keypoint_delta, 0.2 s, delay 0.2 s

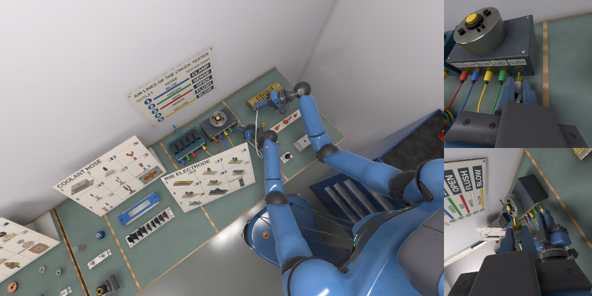R 138 936 544, -82 57 -2, 57 82 -5, 16. L 50 1106 495, -65 59 47, 75 41 52, 16. Base. Camera 1157, -4 94 33, 100 5 0

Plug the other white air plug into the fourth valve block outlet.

R500500500509513499491487501 L494500509488493491512506508 B500500500
